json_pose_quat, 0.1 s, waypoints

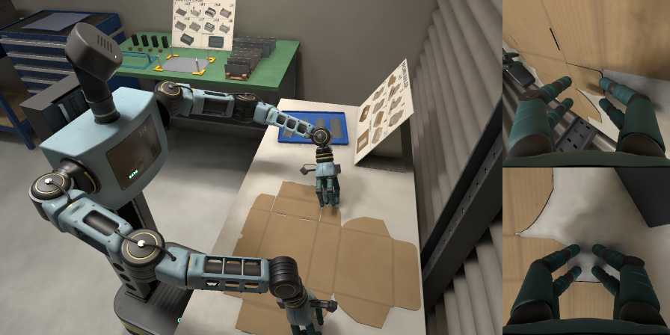R 702 -170 821, 34 4 -94, 12 -99 0, 16, tips 19 -16 131, 19 16 131, -19 16 131, -19 -15 131. L 646 248 835, 34 -61 -72, 13 79 -60, 37, tips 18 25 131, 19 -28 131, -19 -28 131, -19 28 131. Base. Camera 742 -529 1687, -33 66 -67, 92 40 -6
{"right": {"position": [0.702, -0.170, 0.821], "rotation": [0.009, -0.983, -0.059, -0.173], "gripper": 0.016, "thumb": [0.019, -0.016, 0.131], "index": [0.019, 0.016, 0.131], "middle": [-0.019, 0.016, 0.131], "ring": [-0.019, -0.015, 0.131]}, "left": {"position": [0.646, 0.248, 0.835], "rotation": [0.184, 0.007, 0.927, -0.326], "gripper": 0.037, "thumb": [0.018, 0.025, 0.131], "index": [0.019, -0.028, 0.131], "middle": [-0.019, -0.028, 0.131], "ring": [-0.019, 0.028, 0.131]}, "base": [0.000, 0.000, 0.000]}

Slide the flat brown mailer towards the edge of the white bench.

{"right": {"position": [0.702, -0.170, 0.815], "rotation": [0.009, -0.984, -0.052, -0.170], "thumb": [0.019, -0.017, 0.131], "ring": [-0.019, -0.016, 0.131]}, "left": {"position": [0.647, 0.248, 0.830], "rotation": [0.178, 0.011, 0.928, -0.328], "gripper": 0.040, "thumb": [0.019, 0.028, 0.130]}, "base": [0.000, 0.001, 0.000]}
